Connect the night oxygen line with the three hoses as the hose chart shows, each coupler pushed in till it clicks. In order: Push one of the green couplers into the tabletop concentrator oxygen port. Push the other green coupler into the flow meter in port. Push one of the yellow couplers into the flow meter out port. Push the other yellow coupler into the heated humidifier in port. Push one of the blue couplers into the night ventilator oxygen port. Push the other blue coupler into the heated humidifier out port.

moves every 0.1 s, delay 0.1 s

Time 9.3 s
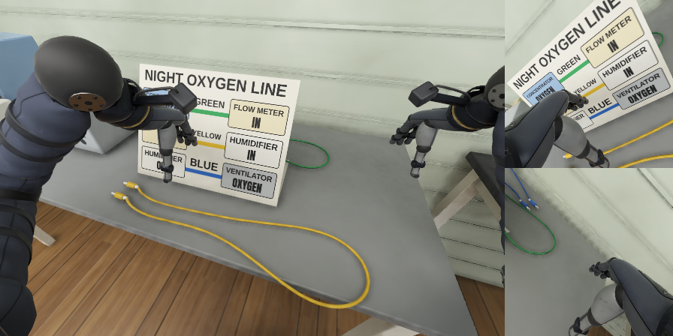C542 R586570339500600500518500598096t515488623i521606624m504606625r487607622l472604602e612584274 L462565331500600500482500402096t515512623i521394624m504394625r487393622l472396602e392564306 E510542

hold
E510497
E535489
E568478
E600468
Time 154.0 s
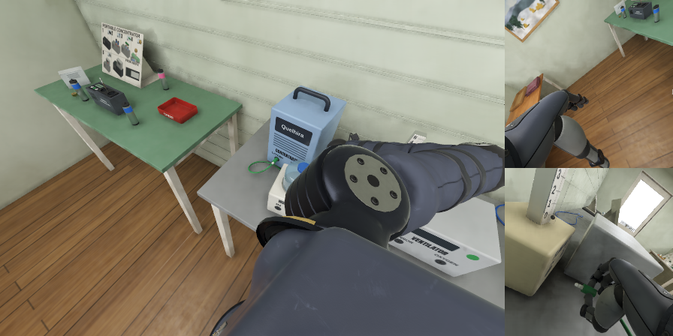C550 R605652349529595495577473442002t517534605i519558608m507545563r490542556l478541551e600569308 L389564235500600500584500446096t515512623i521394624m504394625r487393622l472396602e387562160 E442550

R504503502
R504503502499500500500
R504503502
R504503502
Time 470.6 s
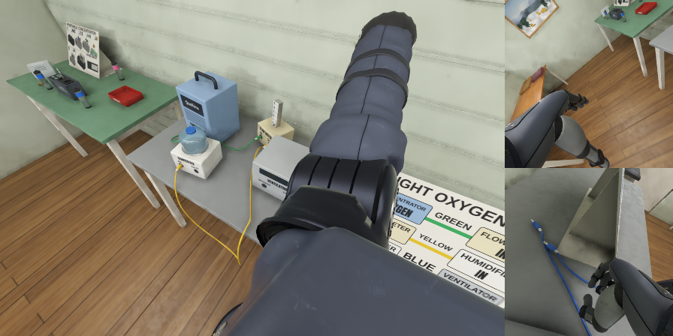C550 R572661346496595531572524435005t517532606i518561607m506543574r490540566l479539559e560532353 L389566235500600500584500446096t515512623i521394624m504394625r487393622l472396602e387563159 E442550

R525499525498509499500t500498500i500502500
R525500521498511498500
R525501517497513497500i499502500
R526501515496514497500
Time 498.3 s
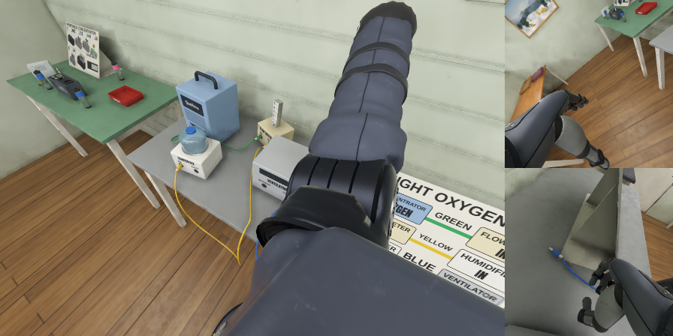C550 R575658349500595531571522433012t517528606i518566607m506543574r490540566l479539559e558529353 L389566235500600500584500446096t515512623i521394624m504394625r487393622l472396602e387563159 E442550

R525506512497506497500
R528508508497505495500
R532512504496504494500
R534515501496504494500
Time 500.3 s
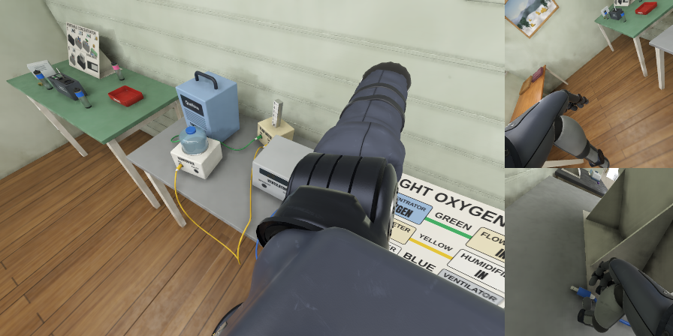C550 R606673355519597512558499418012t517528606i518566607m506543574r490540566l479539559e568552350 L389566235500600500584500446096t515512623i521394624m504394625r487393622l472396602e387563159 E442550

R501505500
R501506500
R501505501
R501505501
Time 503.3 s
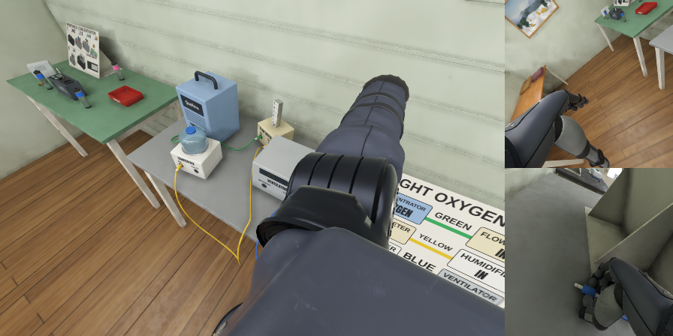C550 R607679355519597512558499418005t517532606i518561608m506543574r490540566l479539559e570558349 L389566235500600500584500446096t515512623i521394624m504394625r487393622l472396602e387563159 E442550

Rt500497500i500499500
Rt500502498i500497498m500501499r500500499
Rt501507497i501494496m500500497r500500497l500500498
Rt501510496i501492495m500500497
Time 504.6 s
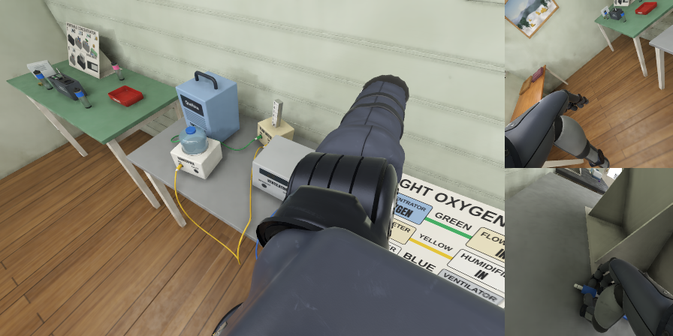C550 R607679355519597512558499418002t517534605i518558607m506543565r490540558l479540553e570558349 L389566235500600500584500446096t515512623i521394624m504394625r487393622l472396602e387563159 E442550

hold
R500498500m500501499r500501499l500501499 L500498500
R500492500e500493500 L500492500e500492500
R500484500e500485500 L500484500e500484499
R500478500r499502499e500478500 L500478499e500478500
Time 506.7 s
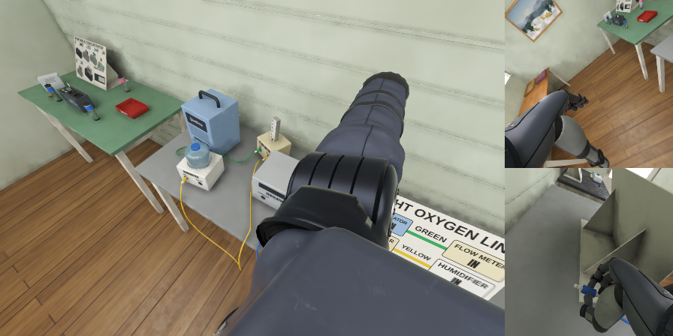C550 R602679357517597517560503420003t517534606i518558607m506545563r490543556l478541551e569557349 L389566235500600500584500446096t515512623i521394624m504394625r487393622l472396602e387563159 E442550

R471499506507494505500
R469500501506493505500
R468499493505492504500
R467499485505492504500
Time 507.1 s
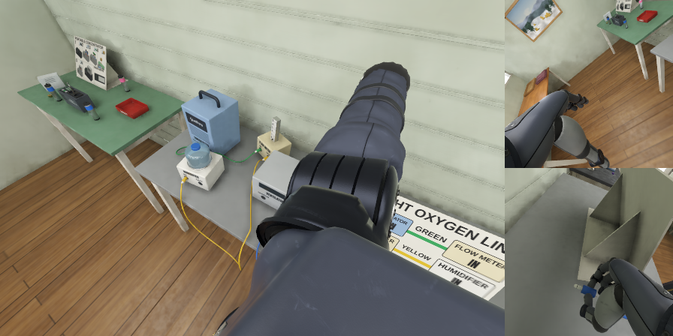C550 R588678359508596528567515427003t517534606i518558607m506545563r490543556l478541551e568552350 L389566235500600500584500446096t515512623i521394624m504394625r487393622l472396602e387563159 E442550

R469500482504493503500
R472501481503494503500
R475501478502495502500
R478500475501496500500
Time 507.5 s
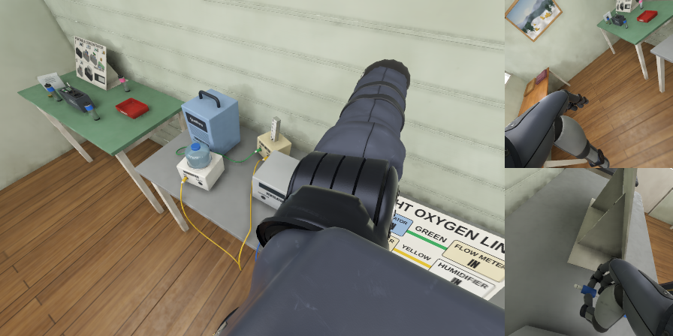C550 R575678352501594534573522435002t517534606i518558607m506545563r490543556l478541551e567551351 L389566235500600500584500446096t515512623i521394624m504394625r487393622l472396602e387563159 E442550

R479499474500497499500
R478500473500497500500
R476500474501496500500
R475500475501496499500
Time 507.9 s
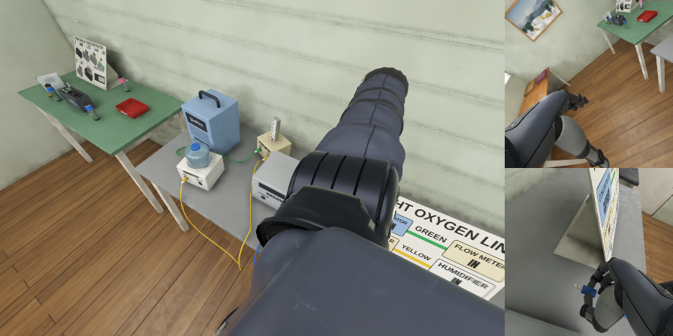C550 R566678342500594534576522439002t517534606i518558607m506545563r490543556l478541551e568555350 L389566235500600500584500446096t515512623i521394624m504394625r487393622l472396602e387563159 E442550

R475500477501497499500
R474501479501497499500
R473501480501497499500
R472500480501497499500
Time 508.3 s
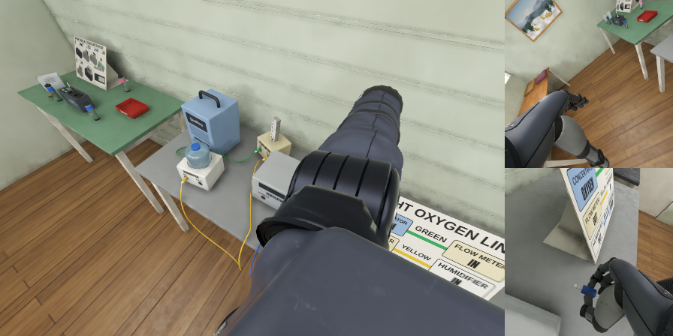C550 R554678330499593536580522444002t517534606i518558607m506545563r490543556l478541551e569563348 L389566235500600500584500446096t515512623i521394624m504394625r487393622l472396602e387563159 E442550

R471500482501497500500
R471501485501497500500
R471501487502498500500
R470501489502498501500
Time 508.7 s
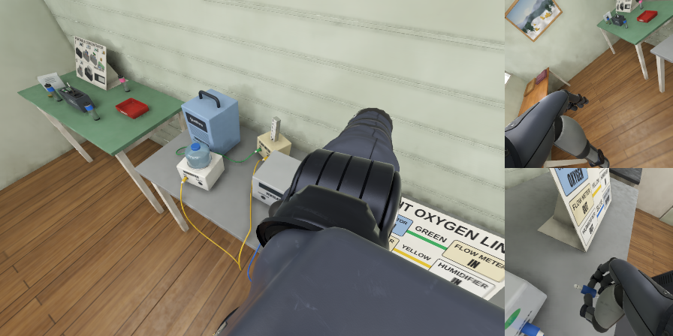C550 R542678324498593537582522448002t517534606i518558607m506545563r490543556l478541551e569575345 L389566235500600500584500446096t515512623i521394624m504394625r487393622l472396602e387563159 E442550

R468502492502498502500
R466503494503498502500
R465503495503498502500
R465502497503498502500
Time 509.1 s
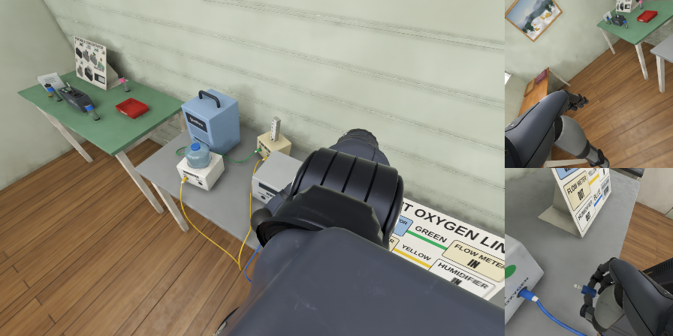C550 R526679320495591540583526451002t517534606i518558607m506545563r490543556l478541551e565588341 L389566235500600500584500446096t515512623i521394624m504394625r487393622l472396602e387563159 E442550

R466502501502498502500
R468503505502498502500
R469503509502498502500t502510495
R470502511502498502500
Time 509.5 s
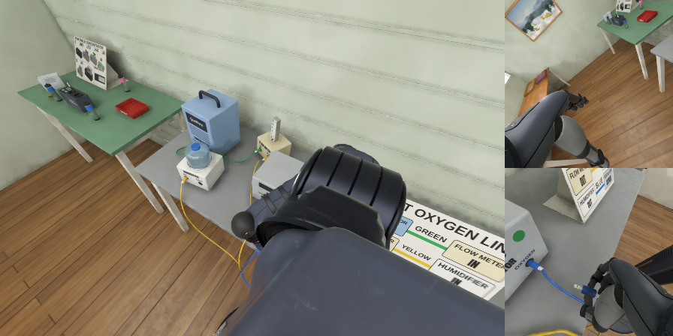C550 R512680322491590543584530455002t517534606i518558607m506545563r490543556l478541551e558598338 L389566235500600500584500446096t515512623i521394624m504394625r487393622l472396602e387563159 E442550

R470503512501499502500
R470504513501499502500
R470504513501498502500
R470503512501498502500
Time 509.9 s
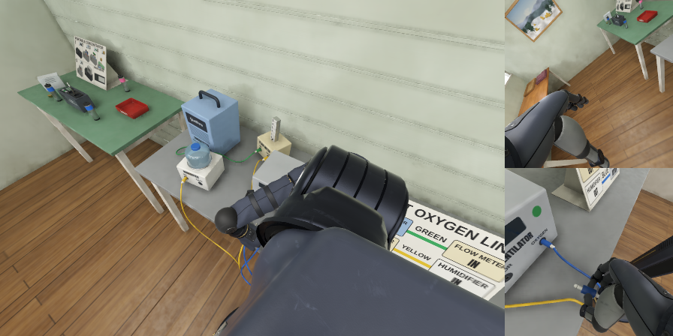C550 R498682327488589545584533457002t518534606i518558607m506545563r490543556l478541551e550603337 L389566235500600500584500446096t515512623i521394624m504394625r487393622l472396602e387563159 E442550

R469503512501499502500
R470503513502499502500
R475503511
R482502507501499501500
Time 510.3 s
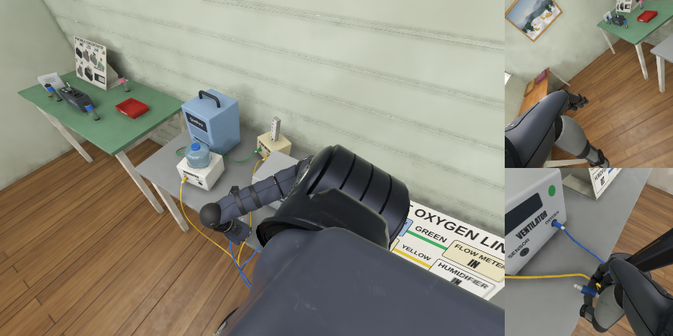C550 R485683333485587546584536459002t518534606i518558607m506545563r490543556l478541551e541607337 L389566235500600500584500446096t515512623i521394624m504394625r487393622l472396602e387563159 E442550

R490500503500499501500
R497500501500499501500
hold
hold
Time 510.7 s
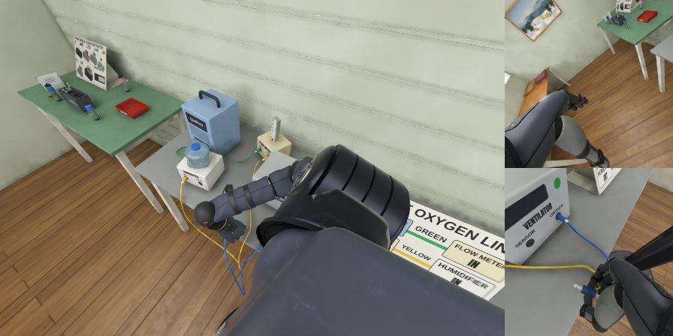C550 R481684334483587546584537460002t518534606i518558607m506545563r490543556l478541551e537608337 L389566235500600500584500446096t515512623i521394624m504394625r487393622l472396602e387563159 E442550

hold
hold
hold
hold
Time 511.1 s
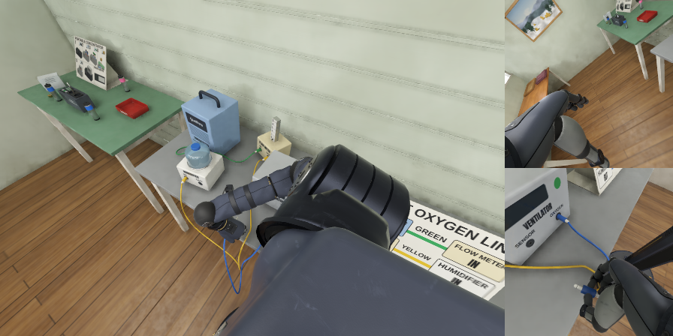C550 R481684334483587546584537461002t518534606i518558607m506545563r490543556l478541551e537608337 L389566235500600500584500446096t515512623i521394624m504394625r487393622l472396602e387563159 E442550

hold
hold
hold
hold
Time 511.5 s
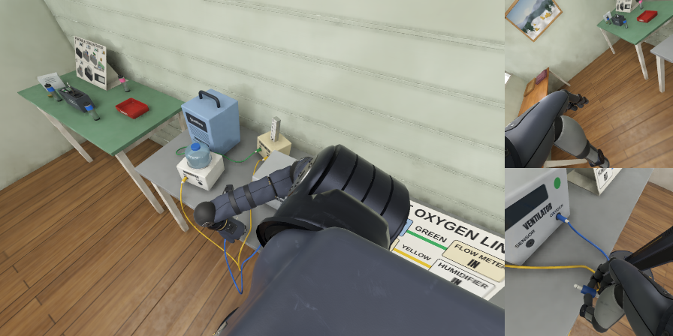C550 R481684334483587546584537461002t518534606i518558607m506545563r490543556l478541551e537608337 L389566235500600500584500446096t515512623i521394624m504394625r487393622l472396602e387563159 E442550

hold
B501500500
B508500500
B520500500
B533500500
B544500500
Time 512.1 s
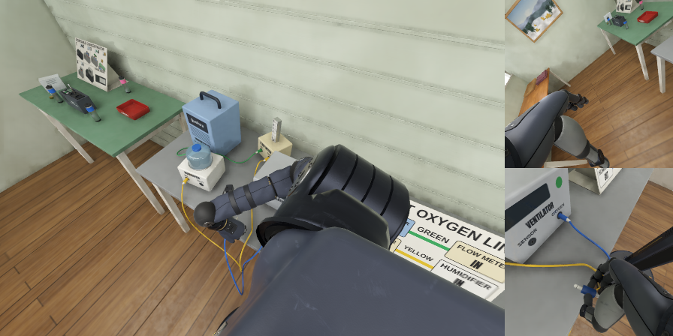C550 R480683335483587547584538461002t518534606i518558607m506545563r490543556l478541551e535608338 L389566235499600500584501446096t515512623i521394624m504394625r487393622l472396602e385563160 E442550

B553500500
B559500500
B562500500
B561500500
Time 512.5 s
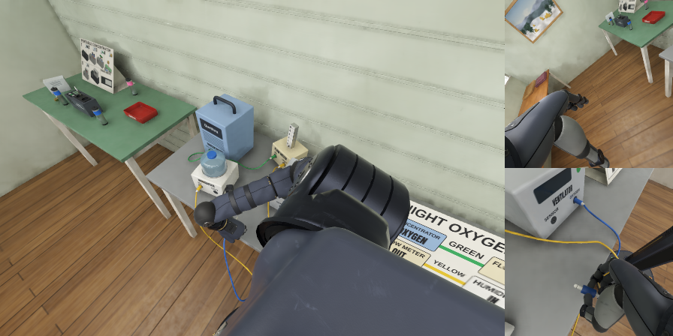C550 R481684334483587546584537461002t518534606i518558607m506545563r490543556l478541551e537608337 L389566235500600500584500446096t515512623i521394624m504394625r487393622l472396602e387563159 E442550

B557500500
B551500500
R501499499 B543500500
B531500500
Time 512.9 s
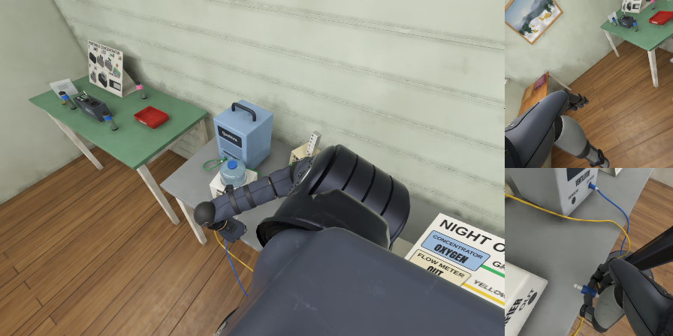C550 R482684334483587546584537460002t518534606i518558607m506545563r490543556l478541551e538608336 L389566235500600500584500446096t515512623i521394624m504394625r487393622l472396602e388563159 E442550

L504498498 B518500500
hold
hold
hold
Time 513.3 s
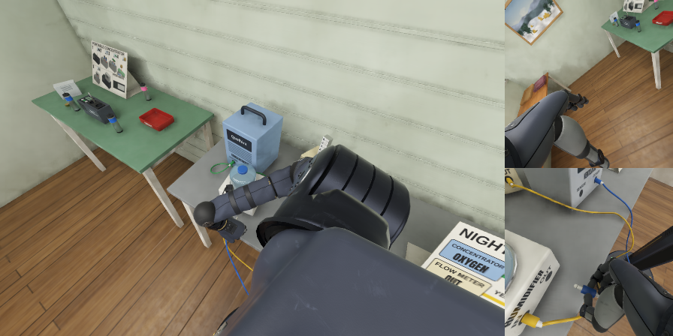C550 R482684334483587546584537460002t518534606i518558607m506545563r490543556l478541551e538608336 L389566235500600500584499446096t515512623i521394624m504394625r487393622l472396602e388563159 E442550

hold
hold
hold
hold
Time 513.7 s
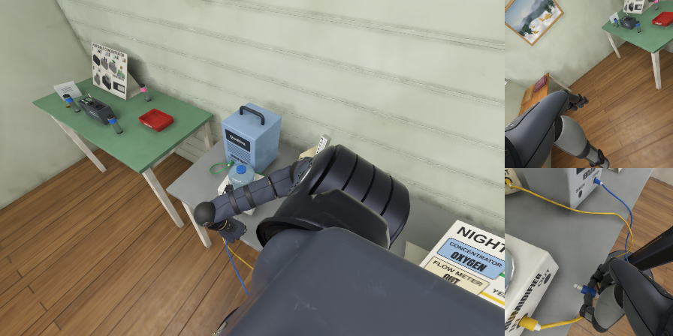C550 R481684334483587546584537461002t518534606i518558607m506545563r490543556l478541551e537608337 L389566235500600500584500446096t515512623i521394624m504394625r487393622l472396602e386563160 E442550

hold
hold
hold
hold
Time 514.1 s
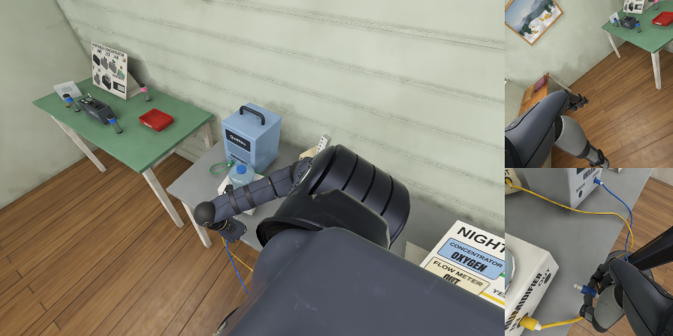C550 R481684334483587546584537461002t518534606i518558607m506545563r490543556l478541551e537608337 L389566235500600500584500446096t515512623i521394624m504394625r487393622l472396602e387563160 E442550

hold
hold
R500503502
R500507505
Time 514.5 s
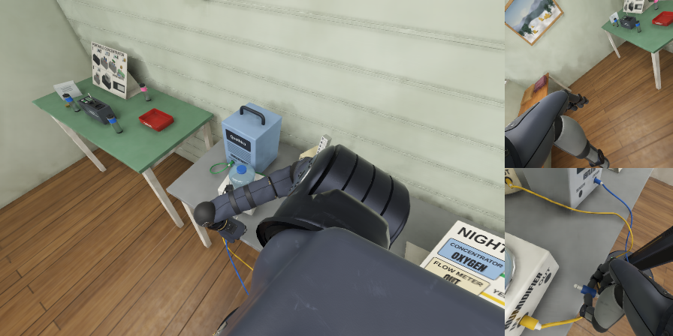C550 R481684334483587546584537461002t518534606i518558607m506545563r490543556l478541551e537608337 L389566235500600500584500446096t515512623i521394624m504394625r487393622l472396602e387563159 E442550

R500510509
R501512512500501500500t502511494i502490495
R501512513
R503511513
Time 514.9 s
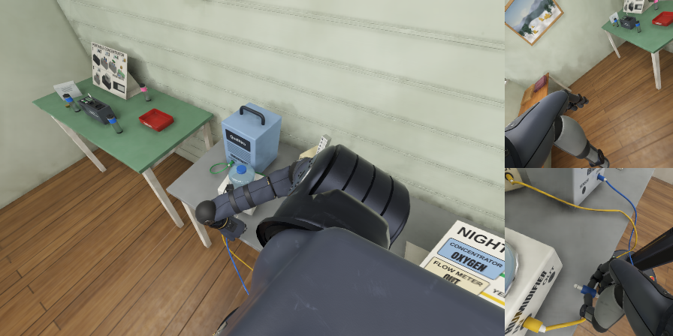C550 R481687337483587546584537460002t518534606i518558607m506545563r490543556l478541551e537609337 L389566235500600500584500446096t515512623i521394624m504394625r487393622l472396602e387563159 E442550

R505509513
R506508513
R505506511
R504504508
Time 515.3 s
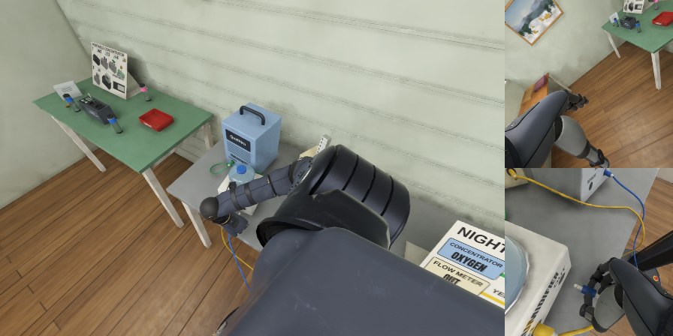C550 R483692344484587547584537460002t518534606i519558608m506545563r490543556l478541551e537608337 L389566235500600500584500446096t515512623i521394624m504394625r487393622l472396602e387563159 E442550

R503502505
hold
hold
hold
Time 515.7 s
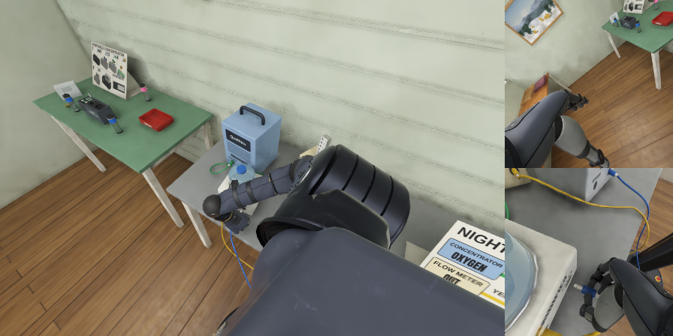C550 R484693346483587546584537460002t518534606i519558608m506545563r490543556l478541551e538607337 L389566235500600500584500446096t515512623i521394624m504394625r487393622l472396602e387563159 E442550

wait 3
R501499501
R502498501
R502498502
R502498502
R502498502
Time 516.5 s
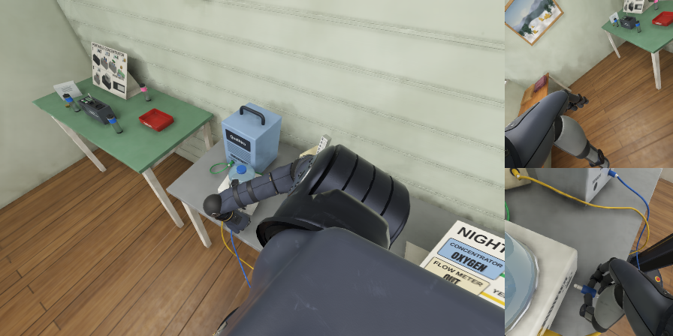C550 R485693347483587546584537460002t518534606i519558608m506545563r490543556l478541551e538607338 L389566235500600500584500446096t515512623i521394624m504394625r487393622l472396602e387563159 E442550

R501499502
R501500502
R501500502
R501500502
